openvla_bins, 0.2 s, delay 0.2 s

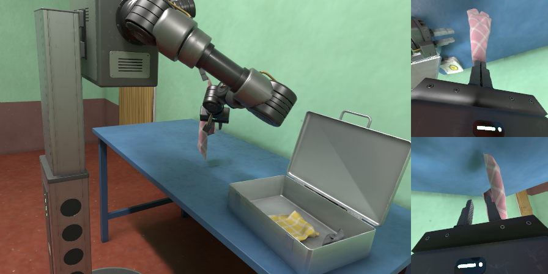R 41 -46 1284, 4 43 90, -99 -10 9, 29. L -4 -256 1340, 34 89 31, 7 -35 94, 2. Base. Camera 541, 8 -95 -29

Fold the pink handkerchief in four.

127 128 128 129 132 129 60 129 128 128 128 122 126 0 128 128 128
